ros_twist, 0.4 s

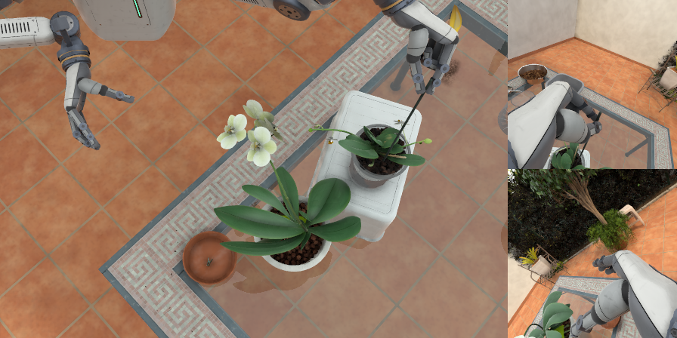R 422 29 462, 52 81 -27, 82 -56 -10, 96, tips 15 -12 123, 21 106 124, 4 106 125, -13 107 122, -28 104 102. L 456 612 659, 75 -2 -66, -3 -100 0, 0, tips 15 -39 124, 17 -53 126, 6 -45 63, -10 -43 56, -22 -42 51. Camera 874 323 1379, -35 0 -94, 0 100 0

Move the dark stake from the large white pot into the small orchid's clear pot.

right_twist: {linear: {x: 0.000, y: 0.000, z: 0.000}, angular: {x: 0.00, y: 0.00, z: 0.00}}
right_gripper: {position: 0.096}
right_thumb: {thumb_x: 0.000, thumb_y: 0.000, thumb_z: 0.000}
right_index: {index_x: 0.000, index_y: 0.000, index_z: 0.000}
right_middle: {middle_x: 0.000, middle_y: 0.000, middle_z: 0.000}
right_ring: {ring_x: 0.000, ring_y: 0.000, ring_z: 0.000}
right_little: {little_x: 0.000, little_y: 0.000, little_z: 0.000}
left_twist: {linear: {x: 0.000, y: -0.002, z: -0.050}, angular: {x: 0.00, y: 0.00, z: 0.00}}
left_gripper: {position: 0.001}
left_thumb: {thumb_x: 0.000, thumb_y: 0.000, thumb_z: 0.000}
left_index: {index_x: 0.000, index_y: 0.000, index_z: 0.000}
left_middle: {middle_x: 0.000, middle_y: 0.000, middle_z: 0.000}
left_ring: {ring_x: 0.000, ring_y: 0.000, ring_z: 0.000}
left_little: {little_x: 0.000, little_y: 0.000, little_z: 0.000}
